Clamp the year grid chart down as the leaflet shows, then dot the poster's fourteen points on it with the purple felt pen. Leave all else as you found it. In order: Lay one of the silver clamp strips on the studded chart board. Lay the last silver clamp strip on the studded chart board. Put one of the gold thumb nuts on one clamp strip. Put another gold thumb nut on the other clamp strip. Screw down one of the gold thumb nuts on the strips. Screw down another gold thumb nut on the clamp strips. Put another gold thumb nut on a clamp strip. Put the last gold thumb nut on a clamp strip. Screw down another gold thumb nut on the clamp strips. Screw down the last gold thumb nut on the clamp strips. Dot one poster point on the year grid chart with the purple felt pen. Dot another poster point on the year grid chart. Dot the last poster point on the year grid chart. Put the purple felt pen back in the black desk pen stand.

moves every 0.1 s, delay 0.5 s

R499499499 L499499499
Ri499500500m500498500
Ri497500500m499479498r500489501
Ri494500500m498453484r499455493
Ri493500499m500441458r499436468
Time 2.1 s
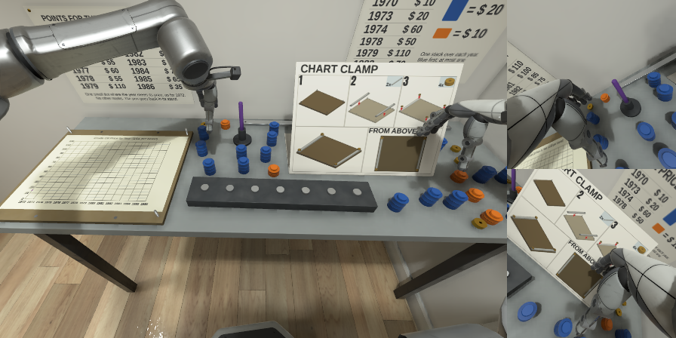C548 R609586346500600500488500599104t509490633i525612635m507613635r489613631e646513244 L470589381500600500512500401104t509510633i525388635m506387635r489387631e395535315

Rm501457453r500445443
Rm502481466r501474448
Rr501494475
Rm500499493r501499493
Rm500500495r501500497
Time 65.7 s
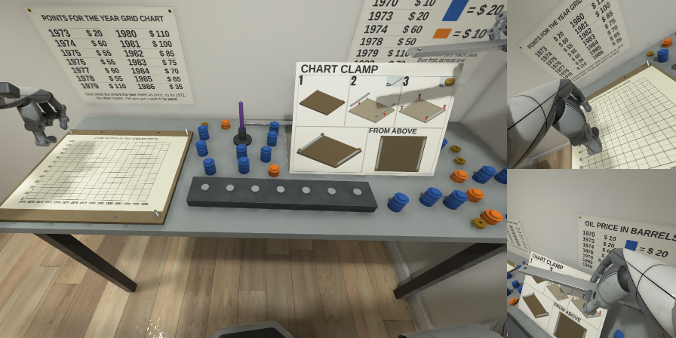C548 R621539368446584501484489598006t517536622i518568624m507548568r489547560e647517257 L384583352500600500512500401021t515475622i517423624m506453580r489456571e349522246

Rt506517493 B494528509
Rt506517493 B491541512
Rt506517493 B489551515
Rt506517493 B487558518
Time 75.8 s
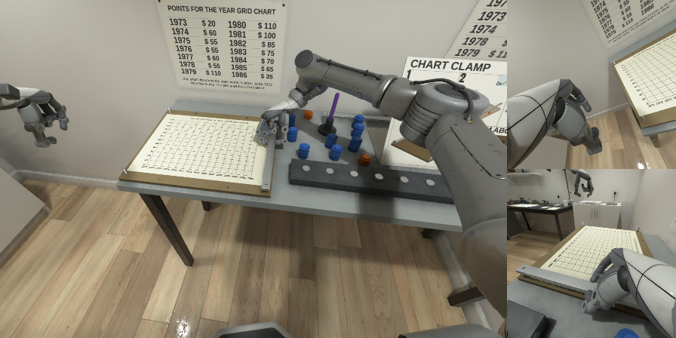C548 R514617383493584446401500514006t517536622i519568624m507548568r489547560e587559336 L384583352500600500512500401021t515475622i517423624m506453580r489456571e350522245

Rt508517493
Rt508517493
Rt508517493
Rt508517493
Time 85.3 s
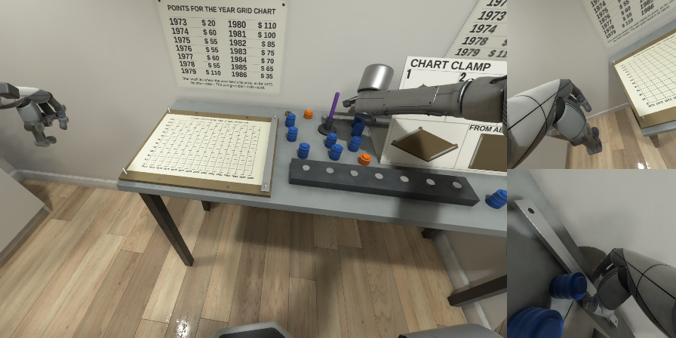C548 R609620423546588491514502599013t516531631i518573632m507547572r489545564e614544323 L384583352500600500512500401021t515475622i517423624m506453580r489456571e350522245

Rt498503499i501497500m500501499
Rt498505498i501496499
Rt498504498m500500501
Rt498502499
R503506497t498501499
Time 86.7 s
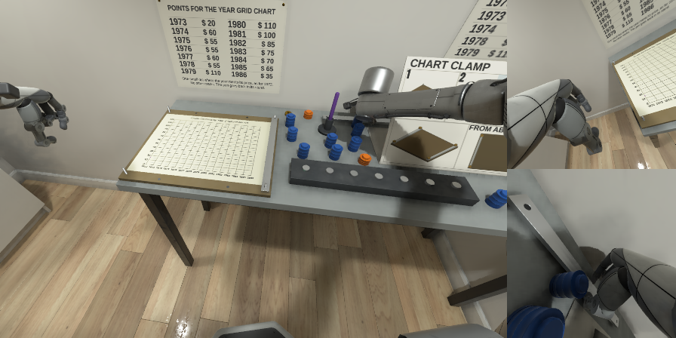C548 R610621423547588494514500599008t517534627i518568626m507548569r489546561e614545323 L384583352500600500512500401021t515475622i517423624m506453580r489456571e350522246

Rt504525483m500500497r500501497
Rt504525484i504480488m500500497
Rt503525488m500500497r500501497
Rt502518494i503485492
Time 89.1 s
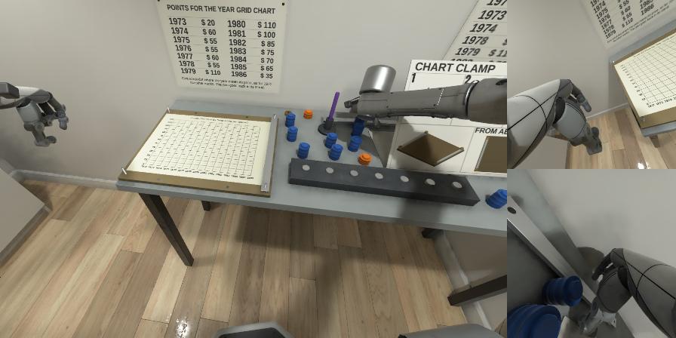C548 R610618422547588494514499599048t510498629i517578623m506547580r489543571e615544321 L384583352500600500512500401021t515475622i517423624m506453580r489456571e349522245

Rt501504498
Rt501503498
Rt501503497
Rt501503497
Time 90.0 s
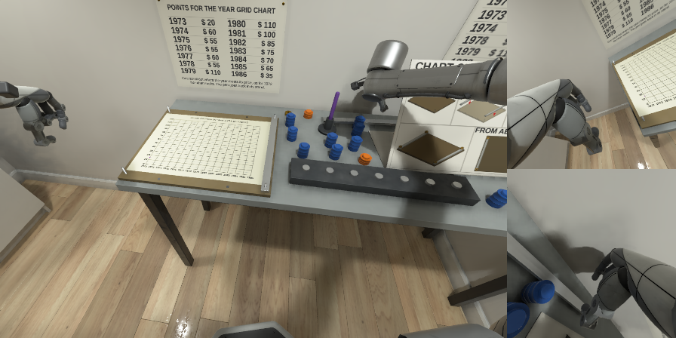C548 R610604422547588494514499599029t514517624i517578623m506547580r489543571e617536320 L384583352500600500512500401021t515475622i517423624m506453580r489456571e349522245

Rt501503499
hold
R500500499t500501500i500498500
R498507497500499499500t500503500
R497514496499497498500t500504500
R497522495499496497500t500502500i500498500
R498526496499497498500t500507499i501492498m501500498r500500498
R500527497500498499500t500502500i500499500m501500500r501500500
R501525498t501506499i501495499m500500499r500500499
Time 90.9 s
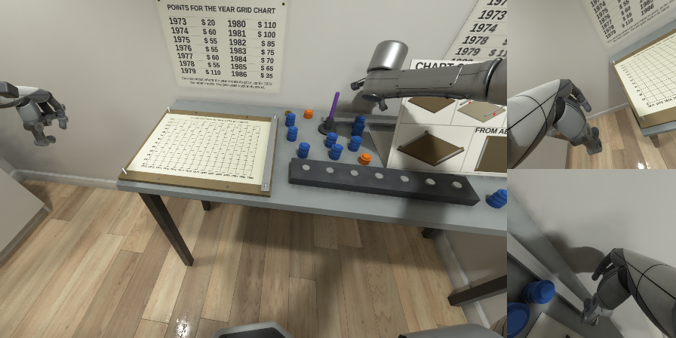C548 R610604422547588495514499599024t515521622i517577623m506547580r489543571e617536320 L384583352500600500512500401021t515475622i517423624m506453580r489456571e349522245

R501520498t500499500i500504501m500500502r500500501e495511505
R501513499i500503501
R500505499500500500500i499504501
hold
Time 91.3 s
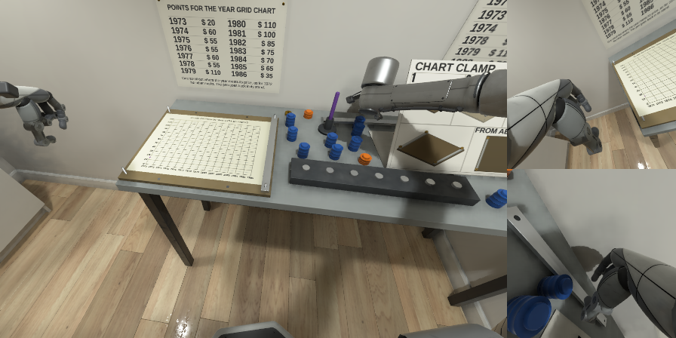C548 R609614421550587495509500600017t516526622i518572623m507547579r489543570e617540320 L384583352500600500512500401021t515475622i517423624m506453580r489456571e349522245

hold
hold
hold
Rt500501500i500498500
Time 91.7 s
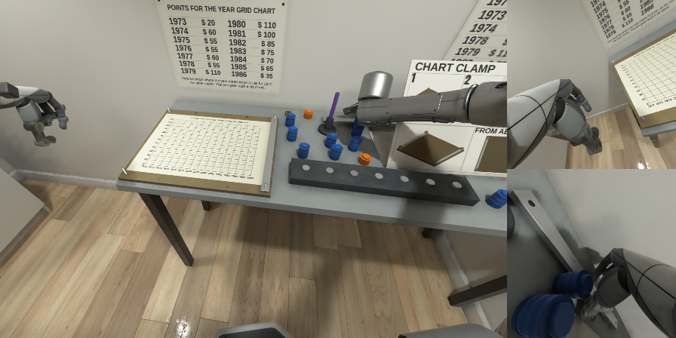C548 R609622421550586496508500600017t516527622i518574623m507547580r489543571e616544321 L384583352500600500512500401021t515475622i517423624m506453580r489456571e349522245

Rt501504500i501495500
hold
Rt501504500i501495500
Rt500504500i500495500
Rt500504500
Rt500499500i501495500
Rt500498500i501495500
Rt500504499i501496498m500500499
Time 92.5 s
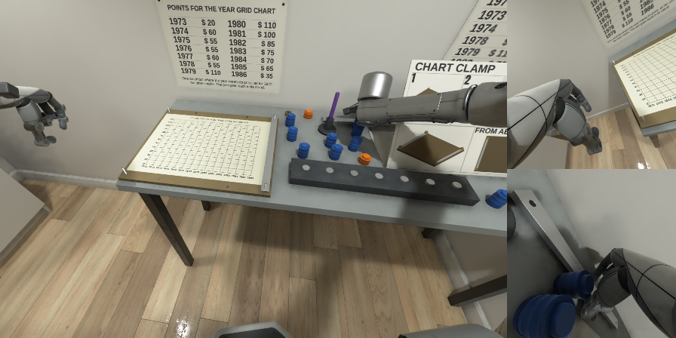C548 R609622421550586496509500600014t516529622i518572623m507547581r489543571e616545321 L384583352500600500512500401021t515475622i517423624m506453580r489456571e350522245

Rt501511497i502491495m500500497r500501497
Rt502518495i503486492m500500496r500500497
Rt501517495i502485493r500500497
Rt501516495m500500497r500500497
Rt501516495i502485493m500500497r500500497
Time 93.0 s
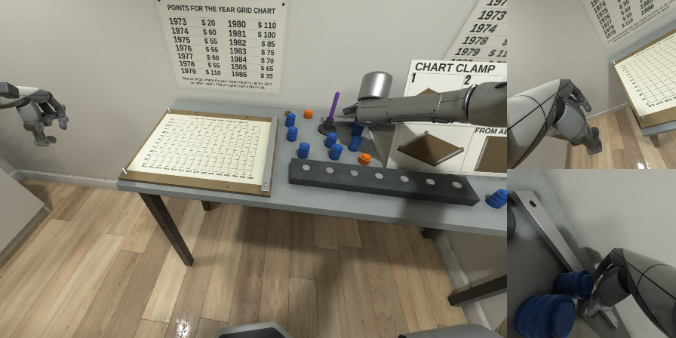C548 R609622421550586496509500600010t516531622i518567624m507547581r489543571e616545321 L384583352500600500512500401021t515475622i517423624m506453580r489456571e350522245

Rt501514495i503486494m500500497r500500497
Rt500509498i501491497m500500497r500501497
Rt500506498i501494498m500500497r500501497
R500498499t500508498i501492497m500500497r500501497
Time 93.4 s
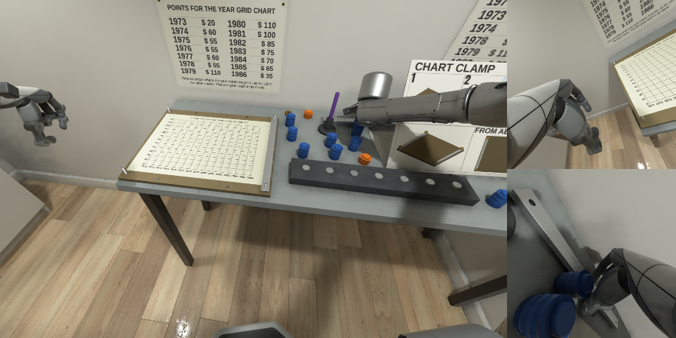C548 R609622421550586496509500600007t517534621i518566622m507547577r489543568e616545321 L384583352500600500512500401021t515475622i517423624m506453580r489456571e349522245

R500492499t500507498i501494498m500500497r500501497
R500483500t500507499m500501497
R499468502t500508498i501493497r500501499
R498455503t500509497i502490496r500501499
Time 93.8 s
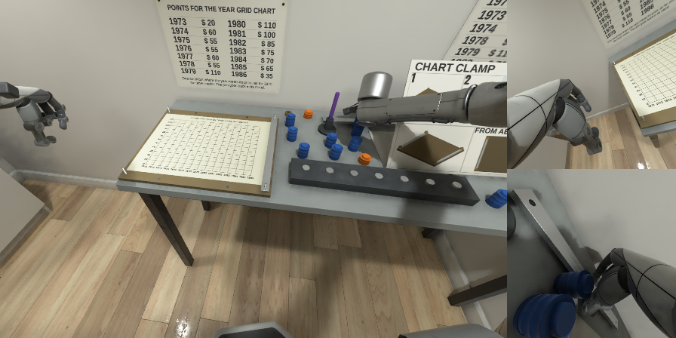C548 R609622421550586496509500600007t517533622i518566623m507547573r489544564e616545321 L384583352500600500512500401021t515475622i517423624m506453580r489456571e349522245

R496448503t500511496i502489495m500501499e496475500
R493447502t500513495i502487494e494474501
R491446501t501515495i503486493e494476500
R491447499t501516494i503485492e494478500
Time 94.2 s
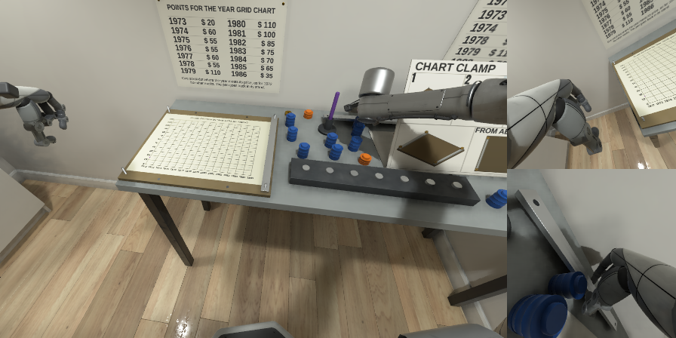C548 R609618421550586496508500600008t517533622i518567623m507547569r489545561e616543320 L384583352500600500512500401021t515475622i517423624m506453580r489456571e349522245

R487448499t501516494e491478501
R480453500t501517494i502484492
R467466500500499500500t501517494i503484493
R455479500t501517494
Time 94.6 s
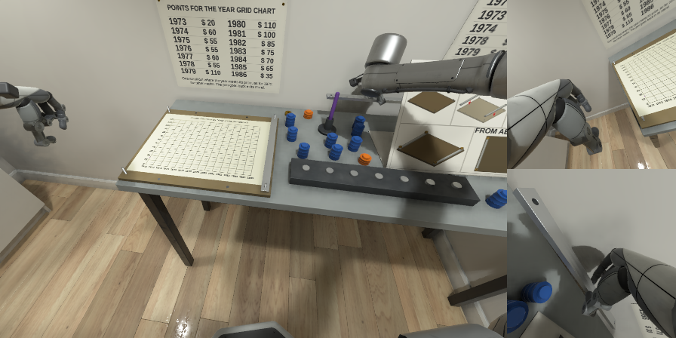C548 R607597423550587496508500600008t517533622i518566623m507549568r489546560e616533319 L384583352500600500512500401021t515475622i517423624m506453580r489456571e349522245

R449489500500499500500t501517494
R448494500500498500500t501517494e472496517
R448496500t501517494e469496517
R448496499500498500500t501517494e468497517
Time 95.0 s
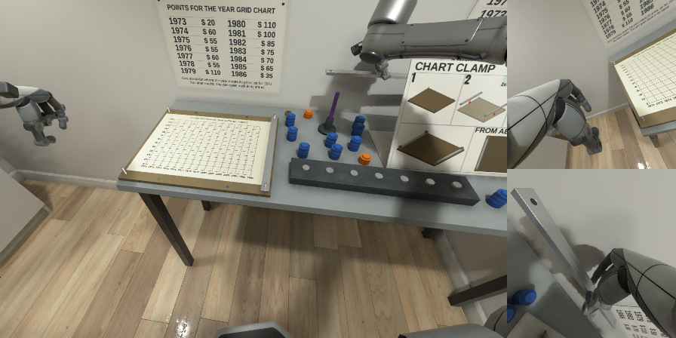C548 R600576423550587496508500600007t517534622i518566623m507549568r489546560e614524319 L384583352500600500512500401021t515475622i517423624m506453580r489456571e349522245

R449496499t501517494
R454496500500499500500t501517494
R465497500500499500500t501517494
R478498499500499500500t501517494
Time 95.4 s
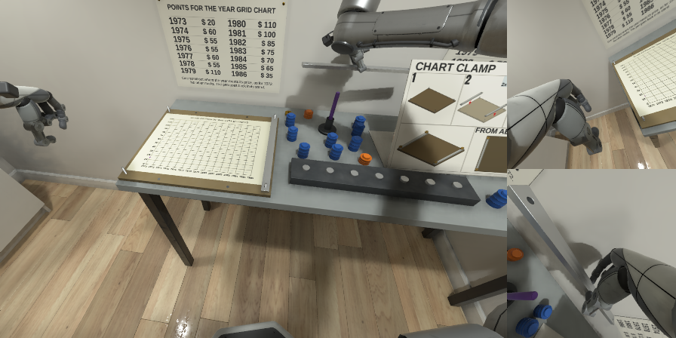C548 R579573423550587497506500600007t517534622i521566623m507549568r489546560e605521324 L384583352500600500512500401021t515475622i517423624m506453580r489456571e350522245

R492498499t501517494
Rt501517494
Rt502517494
Rt502517494
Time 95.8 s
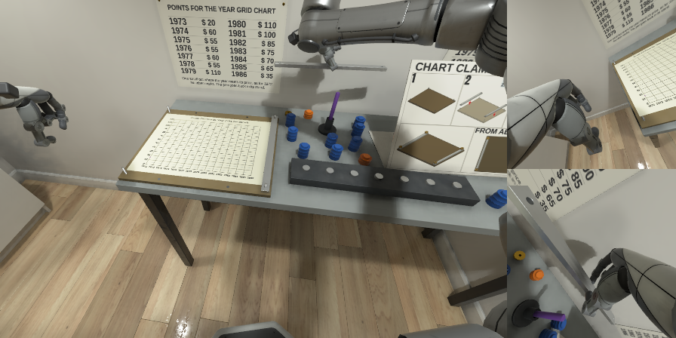C548 R558572423550586498504500600007t517534622i521566623m507549568r489546560e592520330 L384583352500600500512500401021t515475622i517423624m506453580r489456571e350522245

Rt502517494 B500500501
Rt502517494 B499502509
Rt502517494 B498505522
Rt502517494 B497508536
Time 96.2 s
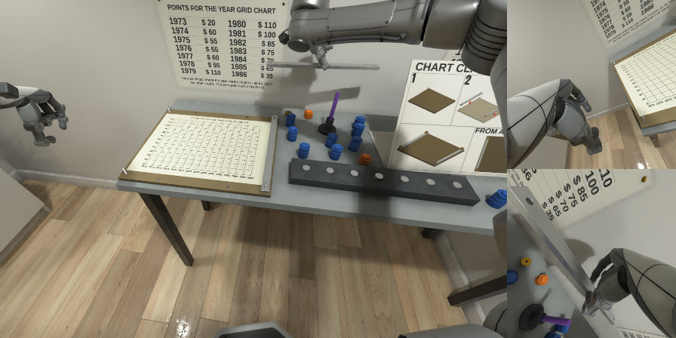C548 R554571423550586498504500600007t517534622i521566623m507549568r489546560e588520332 L384583352500600500512500401021t515475622i517423624m506453580r489456571e350522245

R497497497 B496511549
B495514559
B494515568
B494516573
B494516574
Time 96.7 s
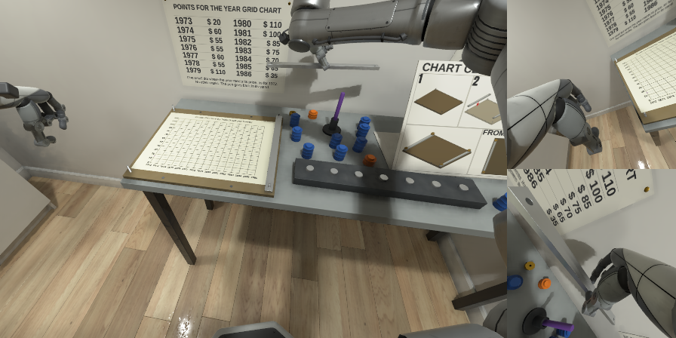C548 R554572423550587498503500600007t517534622i521566623m507549568r489546560e588520332 L383583352500600499512499401021t515475622i517423624m506453580r489456571e349522245

B494516572
B494515568
B494514561
B495511550
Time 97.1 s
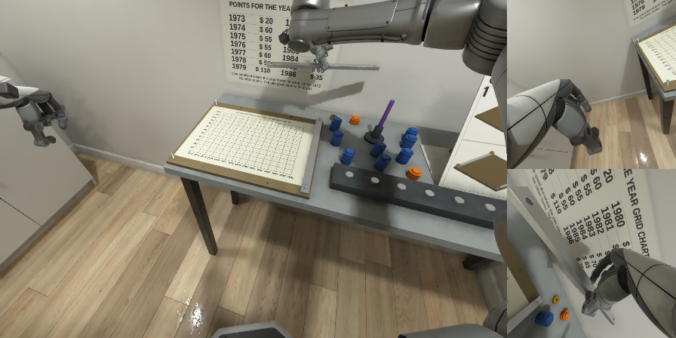C548 R554572423550586498503500600007t517534622i521566624m507549568r489546560e588520332 L384583352500600500512500401021t515475622i517423624m506453580r489456571e350522245

B497508537
B499505523
hold
hold
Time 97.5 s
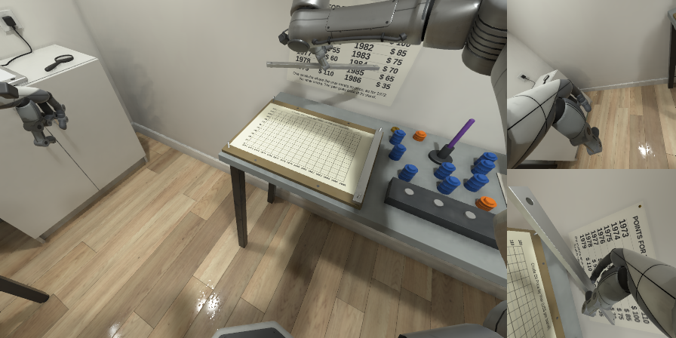C548 R554572423550586498503500600007t517534622i521566624m507549568r489546560e589520332 L384583352500600500512500401021t515475622i517423624m506453580r489456571e350522245

hold
hold
hold
hold
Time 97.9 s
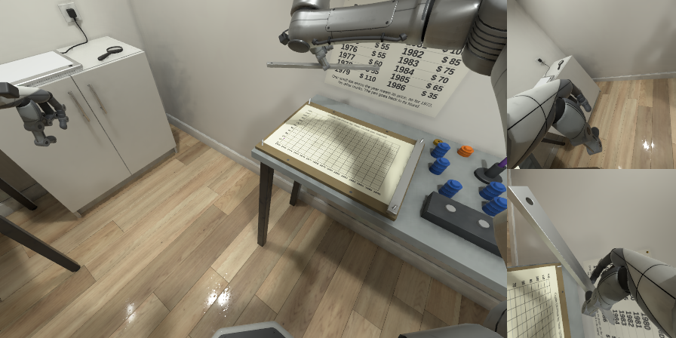C548 R554571423551586498504500600007t517534622i521566624m507549568r489546560e589520332 L384583352500600500512500401021t515475622i517423624m506453580r489456571e350522245

hold
hold
hold
hold
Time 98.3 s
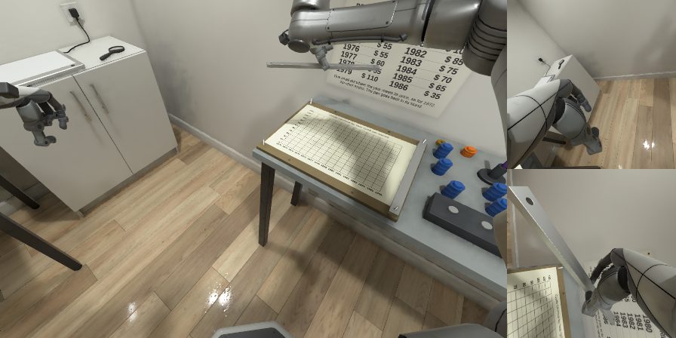C548 R554572423550586498503500600007t517534622i521566624m507549568r489546560e588520332 L384583352500600500512500401021t515475622i517423624m506453580r489456571e349522245

R499499498500498500500
R496501497500494500500
R493502496500490500500
R490504495500486500500
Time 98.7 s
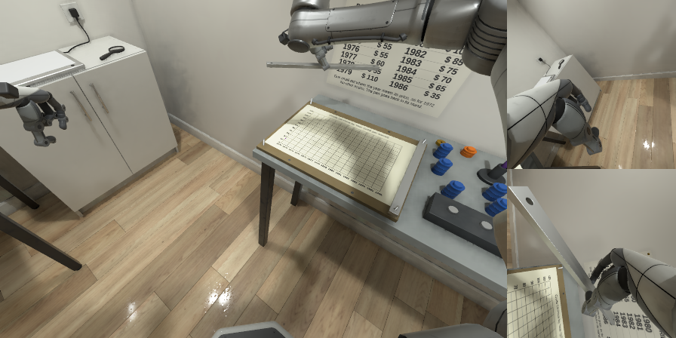C548 R554572423550586498503500600007t517534622i521566624m507549568r489546560e588520332 L384583352500600500512500401021t515475622i517423624m506453580r489456571e350522245

R488504494500484501500
R488505494500483501500
R488505494500482501500
R488505494500482500500
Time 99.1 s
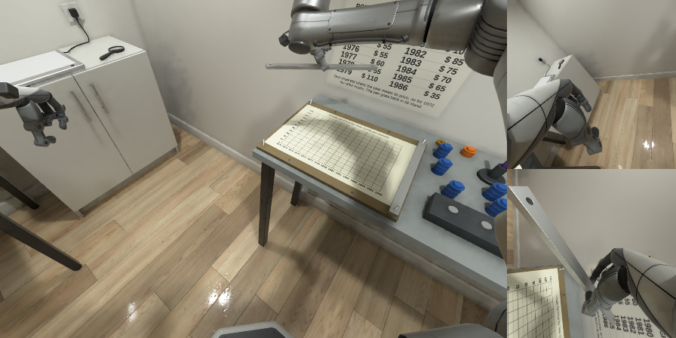C548 R553572423551586501498500600007t517534622i521566624m507549568r489546560e589520332 L384583352500600500512500401021t515475622i517423624m506453580r489456571e350522245

R487505494500482500500e508502497
R488505495500483501500e508503497
R488506494500483501500e508504497
R488508494500482501500t505517494
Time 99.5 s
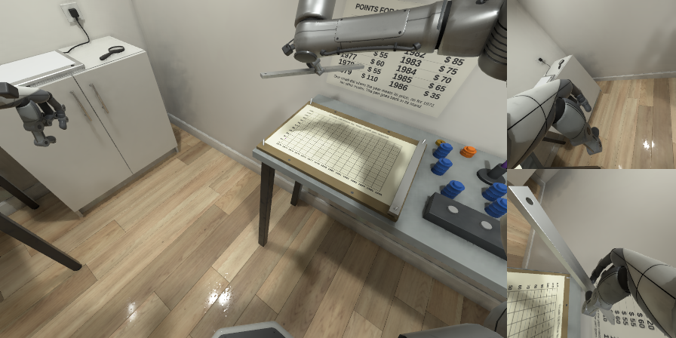C548 R547575422549586513474500597007t517534622i521566624m507549568r489546560e594522330 L384583352500600500512500401021t515475622i517423624m506453580r489456571e350522245

R489511495500482501500
R489514495500483501500
R489522495500483501500t505517494
R489531495500484501500t505517494
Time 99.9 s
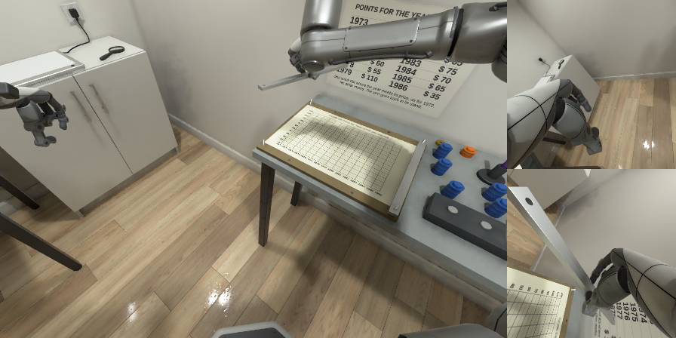C548 R541578420544586525450500587007t517534622i521566624m507549568r489546560e599523328 L384583352500600500512500401021t515475622i517423624m506453580r489456571e350522245

R494539497500490500500t505517494
R498542498t505517494e497524506
R500534499t505517494
R500521499t505517494
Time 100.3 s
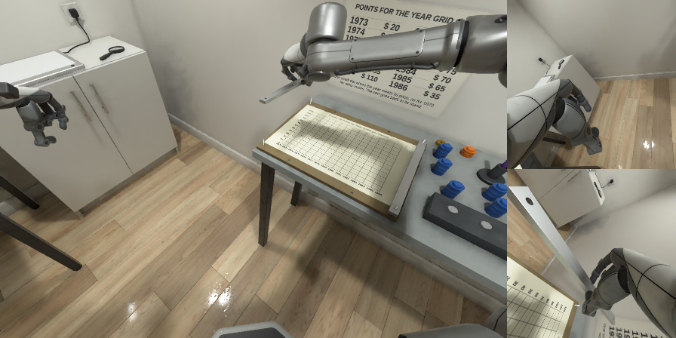C548 R535583419536586536429500571007t517534622i521566624m507549568r489546560e603525327 L384583352500600500512500401021t515475622i517423624m506453580r489456571e350522245

R502509498500500501500t505517494
R501502498t505517494
Rt506517494
Rt506517494
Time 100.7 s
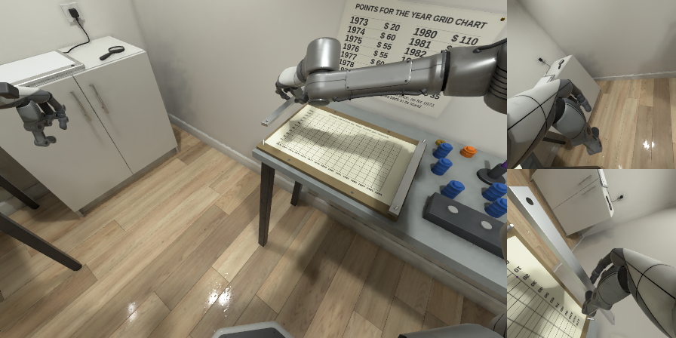C548 R532600418532586539421500562007t517534622i521566624m507549568r489546560e604534328 L384583352500600500512500401021t515475622i517423624m506453580r489456571e350522245

Rt506517494
Rt506517494
Rt506517494
Rt506517494
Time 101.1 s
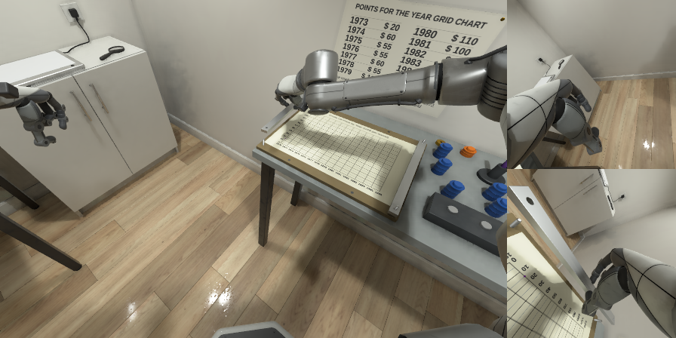C548 R532604418531587540421500562007t517534622i521566624m507549568r489546560e604538328 L384583352500600500512500401021t515475622i517423624m506453580r489456571e350522245

Rt506517494
Rt506517494
Rt506517494
Rt506517494
Rt506517494
R501500499501501499500t506517494i501484493
R501503500502502498500t506517494
R501507500504503497500t506517494
R501509500505504496500t506517493
R501510499504503497500t506517493
R501509499502502499500t506517493
R500506499501501500500t507517494
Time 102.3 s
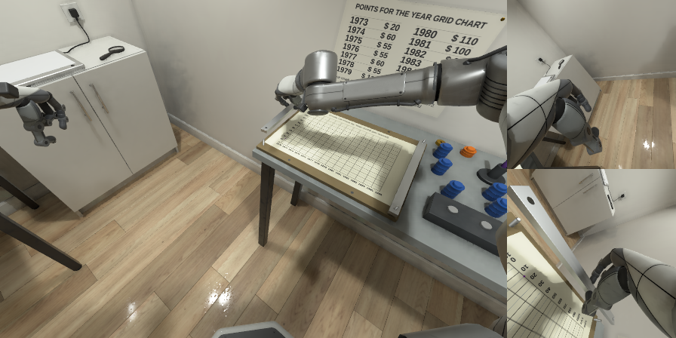C548 R533604418532586540422500563007t517534622i520566624m507549568r489546560e604538329 L384583352500600500512500401021t515475622i517423624m506453580r489456571e350522245

R500504499t507517494
R501502499t507517494
R502500500t507517493
R500500500t507517493
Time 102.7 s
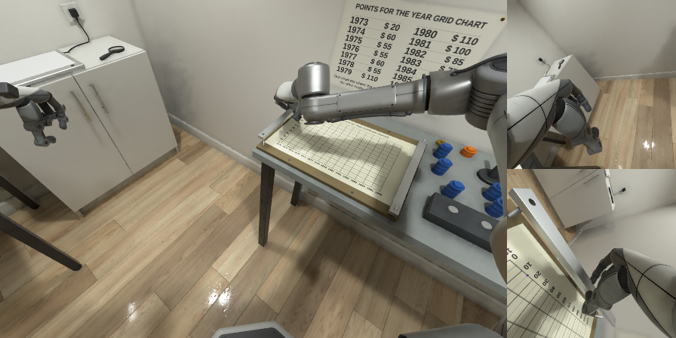C548 R533609419538582543425500566007t517534622i520566624m507549568r489546560e603543330 L384583352500600500512500401021t515475622i517423624m506453580r489456571e350522245

R498500499t507517493
R499499497t507517494
R501499496t507517494
R502500497t507517494
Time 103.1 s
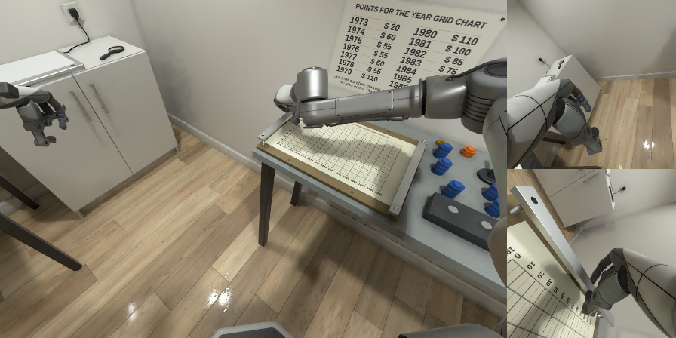C548 R533611419538582543425499567007t517534622i520566624m507549568r489546560e602545330 L384583352500600500512500401021t515475622i517423624m506453580r489456571e350522245

R503501499t507517493
R502502501t507517493
R501503501499500501500t507517493
R500503499t507517494
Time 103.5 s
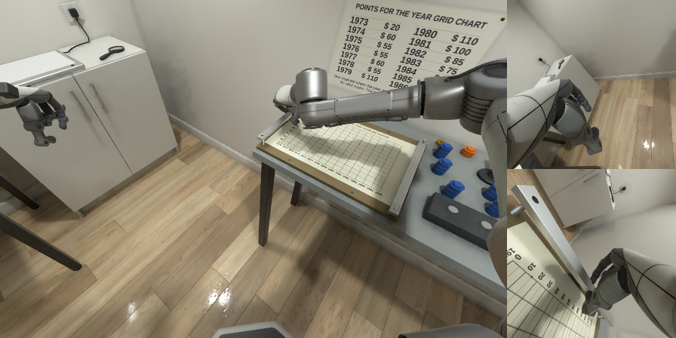C548 R533611419538582543425499567007t517534622i520566624m507549568r489546560e602546330 L384583352500600500512500401021t515475622i517423624m506453580r489456571e350522245

R500505499t507517494
R499505499499499500500t507517494
R499506500t507517494
R500506499t507517494
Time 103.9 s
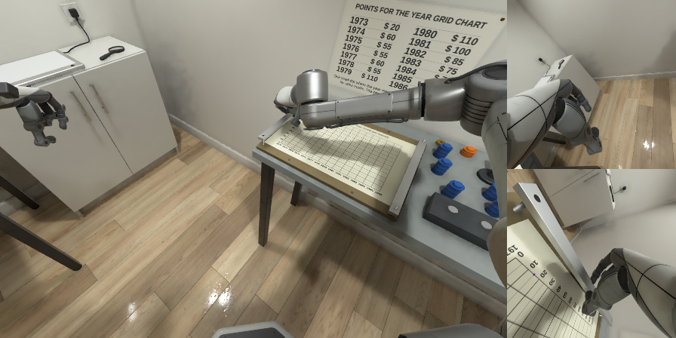C548 R533612419538582543425499567007t517534622i520566624m507549568r489546560e602546330 L384583352500600500512500401021t515475622i517423624m506453580r489456571e350522245

R501507498499501500500t507517494i502485493
R503507498t507517494
R503508497499502500500t507517494
R502509498499501501500t507517494
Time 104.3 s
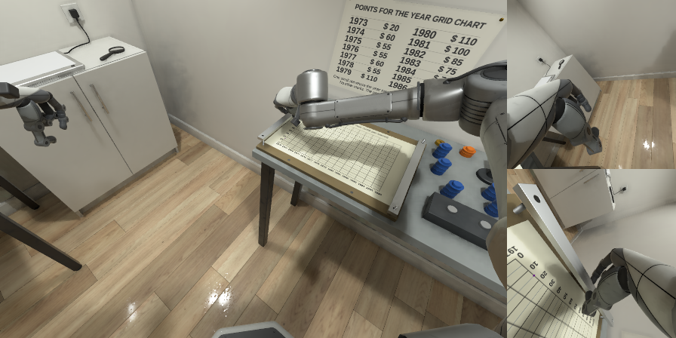C548 R533613419537583542425499566007t517534622i519566624m507549568r489546560e602547330 L384583352500600500512500401021t515475622i517423624m506453580r489456571e350522246

R501510499499499501500t507517494
R502510499t507517494
Rt507517494
Rt507517495
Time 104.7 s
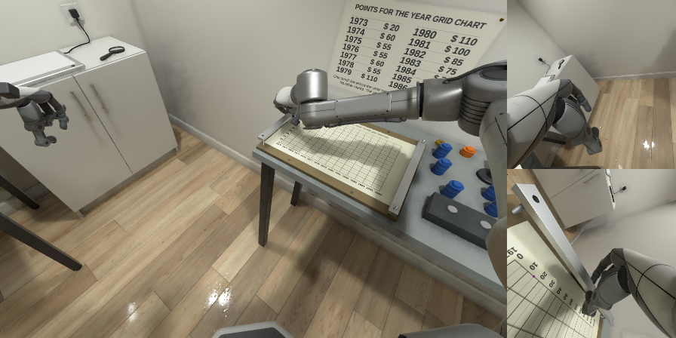C548 R533613419537583542425499567007t517534621i519566623m507549568r489546560e602547331 L384583352500600500512500401021t515475622i517423624m506453580r489456571e350522246

Rt507517495
Rt507517495
Rt507517495
Rt507517494
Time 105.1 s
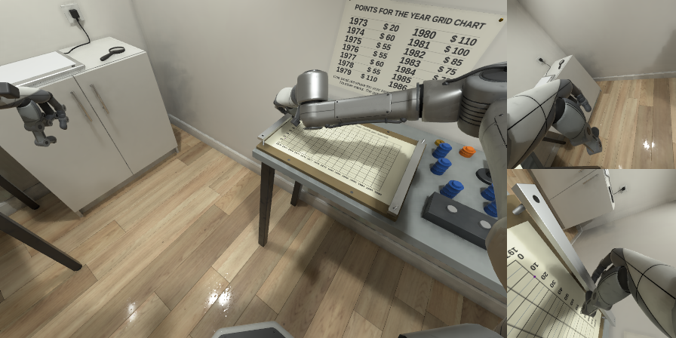C548 R533613420536584542425499566007t517534621i519566623m507549568r489546560e602547331 L384583352500600500512500401021t515475622i517423624m506453580r489456571e350522246

Rt507517494
R502507499t507517495
R502501499t507517495
R501496498t507517495
R501495499500499499500t507517494
R501496498501498499500t507517494
Rt507517494i502484492e500496500
Rt507517494
Rt507517494
